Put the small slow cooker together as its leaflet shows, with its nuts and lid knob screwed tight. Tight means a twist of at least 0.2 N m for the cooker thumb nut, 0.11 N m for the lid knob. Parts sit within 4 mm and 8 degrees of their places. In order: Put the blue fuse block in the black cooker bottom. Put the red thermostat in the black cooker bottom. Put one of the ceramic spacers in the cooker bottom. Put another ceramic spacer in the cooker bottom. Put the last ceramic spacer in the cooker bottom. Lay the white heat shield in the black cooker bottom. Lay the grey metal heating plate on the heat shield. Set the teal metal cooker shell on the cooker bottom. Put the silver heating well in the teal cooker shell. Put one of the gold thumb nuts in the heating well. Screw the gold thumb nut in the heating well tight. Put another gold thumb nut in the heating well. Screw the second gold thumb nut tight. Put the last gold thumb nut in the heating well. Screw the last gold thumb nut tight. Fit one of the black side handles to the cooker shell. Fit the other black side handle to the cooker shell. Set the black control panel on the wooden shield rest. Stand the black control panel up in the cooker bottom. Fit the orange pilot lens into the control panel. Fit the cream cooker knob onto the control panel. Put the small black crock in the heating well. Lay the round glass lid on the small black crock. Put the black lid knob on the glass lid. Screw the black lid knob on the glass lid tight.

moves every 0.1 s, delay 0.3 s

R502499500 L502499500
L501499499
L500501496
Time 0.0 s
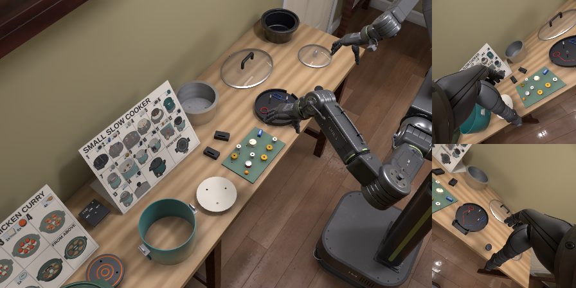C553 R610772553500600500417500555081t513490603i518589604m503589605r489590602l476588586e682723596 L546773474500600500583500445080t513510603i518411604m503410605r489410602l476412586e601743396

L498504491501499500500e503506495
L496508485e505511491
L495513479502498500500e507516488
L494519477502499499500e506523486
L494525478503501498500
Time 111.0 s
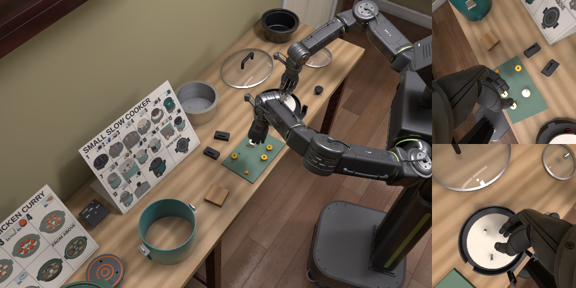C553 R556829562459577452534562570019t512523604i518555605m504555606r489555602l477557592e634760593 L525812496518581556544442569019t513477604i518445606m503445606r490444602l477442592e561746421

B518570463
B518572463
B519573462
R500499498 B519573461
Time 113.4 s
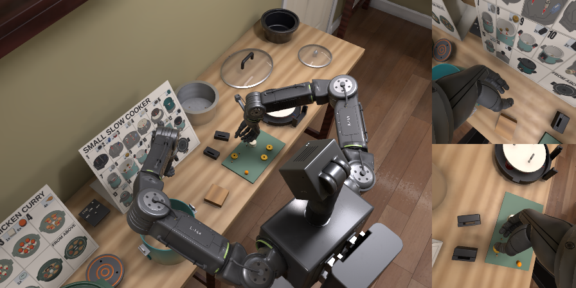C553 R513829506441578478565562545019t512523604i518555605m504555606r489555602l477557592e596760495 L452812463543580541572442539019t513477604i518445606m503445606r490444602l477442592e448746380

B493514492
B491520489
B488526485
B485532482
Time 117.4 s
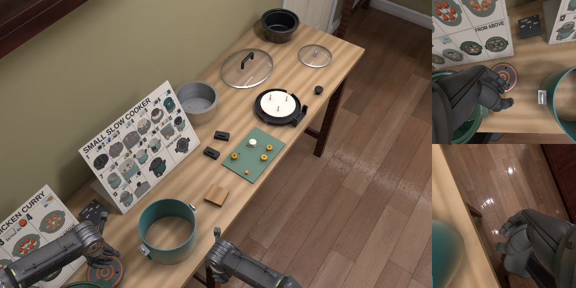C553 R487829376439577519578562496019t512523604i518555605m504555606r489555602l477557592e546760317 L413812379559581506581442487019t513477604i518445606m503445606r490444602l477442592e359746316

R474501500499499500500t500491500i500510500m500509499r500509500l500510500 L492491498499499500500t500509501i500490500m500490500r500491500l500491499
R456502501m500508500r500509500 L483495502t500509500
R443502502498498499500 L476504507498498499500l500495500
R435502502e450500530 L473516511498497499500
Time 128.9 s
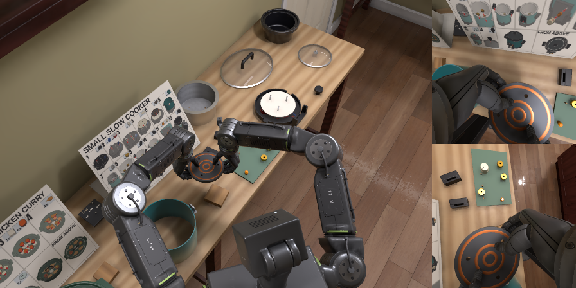C553 R496810467439579496578561513017t512524604i518556605m504552605r489554603l477552592e571744434 L474810463559579518578439514017t513477604i517444605m503449606r490447602l476449591e438745392

B545441519
B544442518
B543443518
B542445517
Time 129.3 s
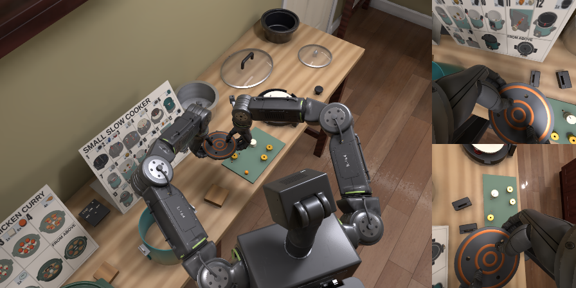C553 R507810491439579493577561518017t512524604i518556605m504551605r489554603l477552592e583744462 L485810486558579521577439518017t513477604i517444605m503449606r490447602l475450591e453745413

Lm500504498l502501500 B540447517
B538449516
B536452515
B534455514
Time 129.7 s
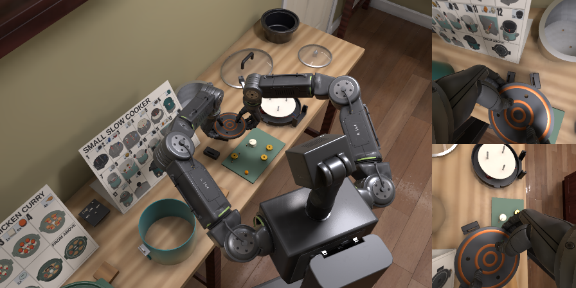C553 R516810514439579490576561522017t512524604i518556605m504551605r489554603l477552592e593744489 L494810508556579524576439523017t513477604i517444605m503449606r490447602l475450591e466745433

B532458514
B530460513
B527464511
B524467510
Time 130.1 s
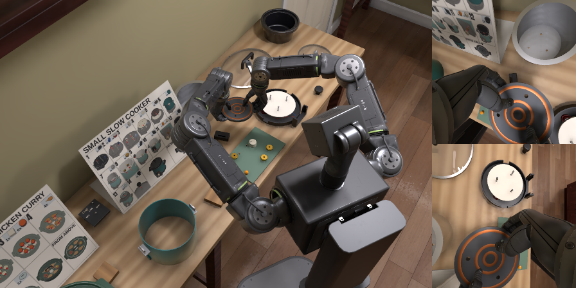C553 R522810533440579487575561525017t512524604i518556605m504551605r489554603l477552592e601743511 L501810526555579527575439526017t513477604i517444605m503449606r490447602l476449591e476745450

B521471509
B519474508
B516479507
B513483506
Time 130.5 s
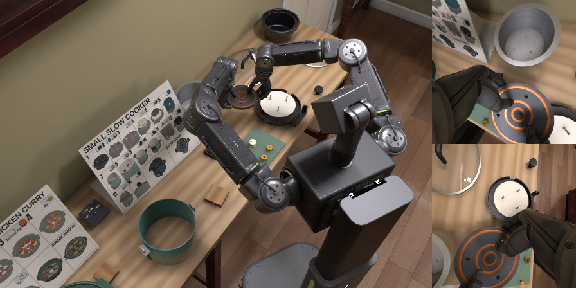C553 R527810548440579485574561527017t512524604i518556605m504551605r489554603l477552592e606743527 L506810540554579528574439528017t513477604i517444605m503449606r490447602l476449591e483745462

B510487504
Rt498511497l500499500 B507490503
B504494502
hold
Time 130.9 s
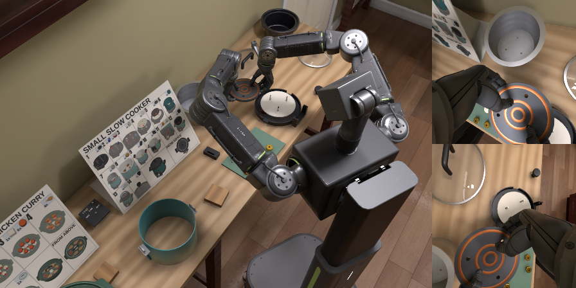C553 R529810556441579484574561529017t512524604i518556605m504551605r489554603l477552592e608743536 L508810548554579530573439530017t513477604i517444605m503449606r490447602l476449591e486745469

hold
hold
hold
Rl501498499
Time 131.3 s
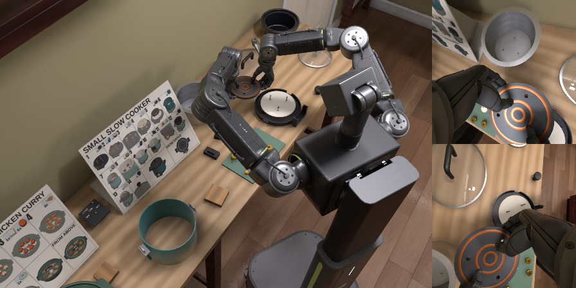C553 R529810558441579484573561529017t512524604i518556605m504551605r489554603l476552592e609743538 L509810550554579530573439530017t513477604i517444605m503449606r490447602l476449591e487745470

hold
hold
hold
R507502500 L509503500
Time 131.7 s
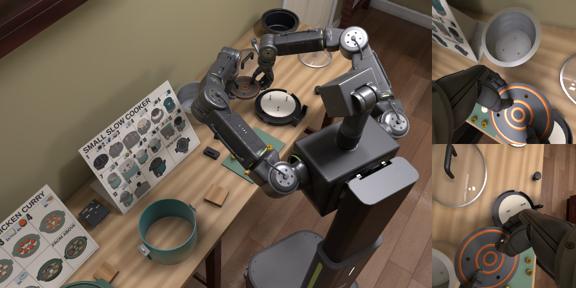C553 R529810558441579484573561529017t512524604i518556605m504551605r489554603l476552592e608744538 L508810550554579530573439530017t513477604i517444605m503449606r490447602l476449591e487745470

R514505501501499499500 L517507502
R524510504 L526512504
R531513505 L533515505
R536515506500499499500 L538517505499499501500i500510498m500505498r500504498l502501500
